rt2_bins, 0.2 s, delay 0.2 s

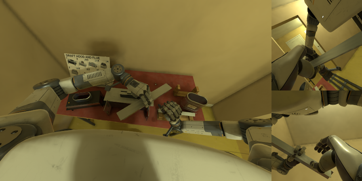R 315 -104 337, 51 75 42, -39 -23 89, 37, tips 15 21 124, 21 73 125, 4 73 126, -12 74 122, -28 76 109. L 314 -20 344, -39 -56 -74, 42 60 -68, 0, tips 16 -44 119, 25 -58 124, 5 -60 124, -10 -43 55, -22 -42 51. Base. Camera 119 9 776, 53 7 -85, 13 -99 0

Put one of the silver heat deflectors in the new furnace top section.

0 136 138 131 128 133 131 155 128 128 128 128 128 128 128 128 128 128 128 128 128 128 128 128 128 128 128 128 128 255 128 128 128 128 128 128 128 128 128 128 128 128 128 128 128 128 128 128
